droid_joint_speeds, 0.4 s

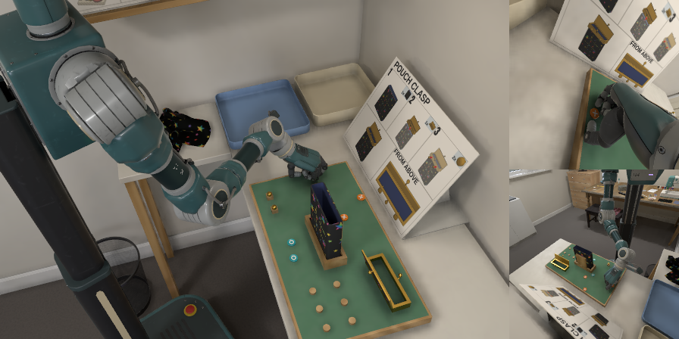R joints 17 2 -33 68 154 69 -105, 543 -64 24, 0 0 -100, 81 -59 0, 18, tips 16 23 107, 17 70 108, 6 43 74, -10 40 67, -22 39 60. Torso joints 906. Base. Camera -58 -823 1066, 34 61 -72, 82 -57 -9

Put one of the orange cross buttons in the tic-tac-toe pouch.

[0.00, 0.00, 0.00, 0.00, 0.00, 0.00, 0.00, 0.89, 0.002, 0.013, 0.000, 0.003, -0.017, -0.001, 0.000, 0.000, 0.000, 0.000, 0.000, 0.000, 0.000, 0.000, 0.000, 0.000, 0.000, 0.000, 0.000]
